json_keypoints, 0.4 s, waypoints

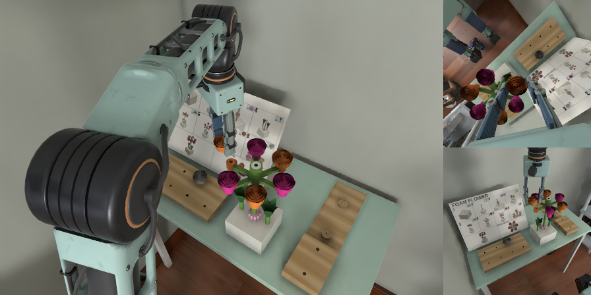R 480 157 328, 1 0 -100, 45 89 1, 46. Base. Camera 84 -157 842, 53 43 -73, 58 -81 -6
{"arm": {"points": [479.2, 156.7, 447.7, 465.2, 128.0, 327.4, 495.0, 186.4, 327.9]}, "base": [0.0, 0.0, 0.000]}

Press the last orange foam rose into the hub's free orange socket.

{"arm": {"points": [477.1, 136.9, 435.2, 465.0, 111.4, 315.3, 488.6, 162.0, 315.1]}, "base": [0.1, 0.1, 0.000]}
